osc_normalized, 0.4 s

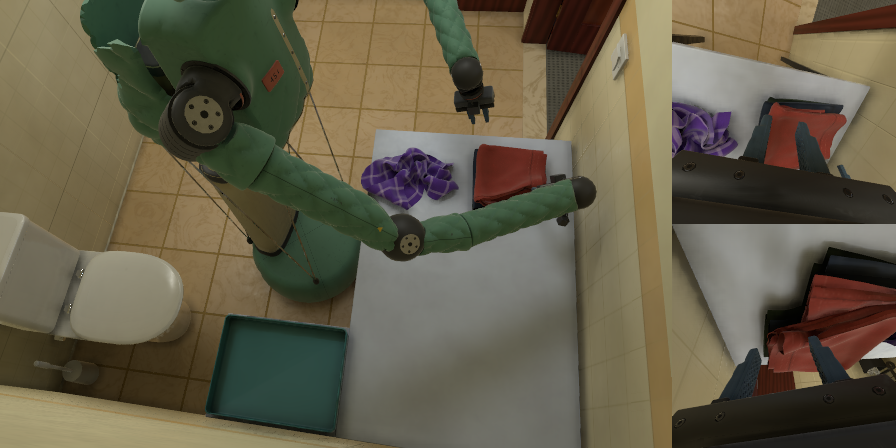R 866 148 100, -24 44 -87, -87 -49 0, 60. L 619 296 164, 31 0 -95, 93 20 31, 31. Base. Camera 645 -664 1547, -23 33 -92, 94 33 -11

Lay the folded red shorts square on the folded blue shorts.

[-0.007, 0.022, 0.027, -0.064, 0.028, -0.155, -0.15, 0.002, 0.002, -0.002, 0.000, 0.000, 0.000, 0.45, 0.000, 0.000, 0.000]
